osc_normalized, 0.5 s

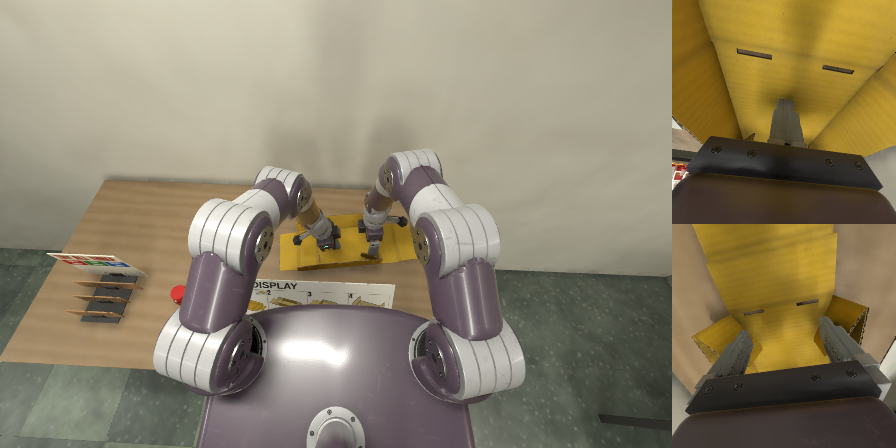R 460 -103 45, 0 0 -100, -99 -12 0, 94. L 444 14 19, 4 -34 -94, 99 11 1, 0. Base. Camera 7 2 915, 51 1 -86, 3 -100 0

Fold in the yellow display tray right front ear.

[0.033, -0.304, 0.126, 0.000, 0.000, 0.000, -1.00, 0.000, 0.000, 0.000, 0.000, 0.000, 0.000, 1.00, 0.000, 0.000, 0.000]
